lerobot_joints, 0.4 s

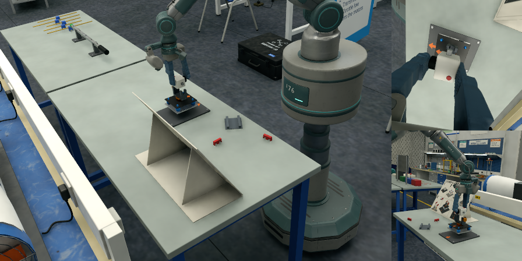R joints 26 44 87 0 48 64, 590 -272 162, 0 0 -100, 100 0 0, 55. Torso joints 262. Base. Camera 1262 1044 915, -41 -72 -56, -83 55 -9
{"j1.pos": 26.0, "j2.pos": 44.2, "j3.pos": 87.4, "j4.pos": 0.1, "j5.pos": 48.1, "j6.pos": 63.9, "grip.pos": 61, "t1.pos": 262.3, "forward.pos": 0.0, "left.pos": 0.0, "turn_left.pos": 0.0}

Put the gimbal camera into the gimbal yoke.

{"j1.pos": 25.7, "j2.pos": 44.9, "j3.pos": 87.0, "j4.pos": 0.1, "j5.pos": 47.8, "j6.pos": 64.2, "grip.pos": 51, "t1.pos": 262.3, "forward.pos": 0.0, "left.pos": -0.1, "turn_left.pos": 0.0}
